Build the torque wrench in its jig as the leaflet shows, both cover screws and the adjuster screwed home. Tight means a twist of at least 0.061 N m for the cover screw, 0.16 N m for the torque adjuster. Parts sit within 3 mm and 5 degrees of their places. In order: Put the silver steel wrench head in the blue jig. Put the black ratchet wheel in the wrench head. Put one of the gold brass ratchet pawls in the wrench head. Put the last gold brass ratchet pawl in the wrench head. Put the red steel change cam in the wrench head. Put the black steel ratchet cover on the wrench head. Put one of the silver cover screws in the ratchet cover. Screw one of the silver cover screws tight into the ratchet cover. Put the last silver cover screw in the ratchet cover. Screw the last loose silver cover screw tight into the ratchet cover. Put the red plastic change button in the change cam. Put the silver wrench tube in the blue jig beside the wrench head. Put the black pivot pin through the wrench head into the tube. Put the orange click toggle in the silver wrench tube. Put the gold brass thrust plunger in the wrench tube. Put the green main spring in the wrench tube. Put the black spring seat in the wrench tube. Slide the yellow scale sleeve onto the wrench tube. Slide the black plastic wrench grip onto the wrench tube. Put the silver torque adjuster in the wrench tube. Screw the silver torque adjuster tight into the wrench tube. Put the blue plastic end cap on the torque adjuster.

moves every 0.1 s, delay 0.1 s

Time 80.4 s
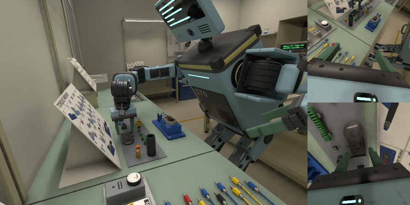C516 R460585420495599513407501462057e472526490 L561544341443558558572500570110e660531340

R500504501500500500494
R500505501
R500505501
R500505501
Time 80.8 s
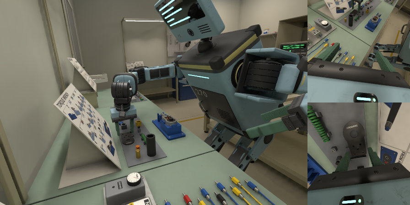C516 R460586421495599513408500462054e472527490 L561544341443558558572500570110e660531340

R500505501
R500504501
R500502500500500500503
hold
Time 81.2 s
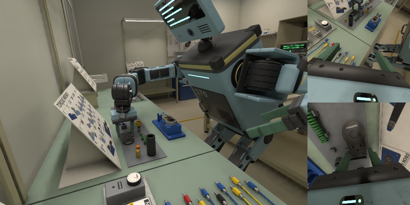C516 R460588421495599513408501462054e472528490 L561544341443558558572500570110e660531340

R500500500500500500460
R500500500500500500460
R500500500500500500460
R500500500500500500490
